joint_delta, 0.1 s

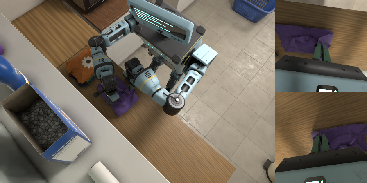R joints 113 11 -76 80 79 -94 -106, 564 3 1032, 18 10 -98, -11 -99 -12, 7. L joints 123 15 -87 112 91 -99 89, 405 18 1031, 18 10 -98, 13 98 12, 6. Torso joints 431. Base. Camera 749 380 2134, -29 -26 -92, -69 72 2

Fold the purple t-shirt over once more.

R500499500499500500500501 L500502500501500500500501 B498475499
